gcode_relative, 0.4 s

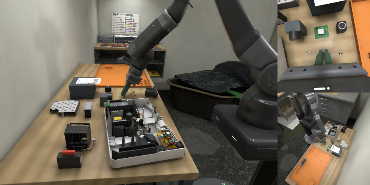R 583 -258 22, 42 1 -91, 0 -100 0, 8. Camera 566 523 379, -7 -91 -41, -100 6 5

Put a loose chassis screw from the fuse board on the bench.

G91 G1 X-1.1 Y-0.5 Z-2.9 A0.0 B0.0 C0.0 S5.5
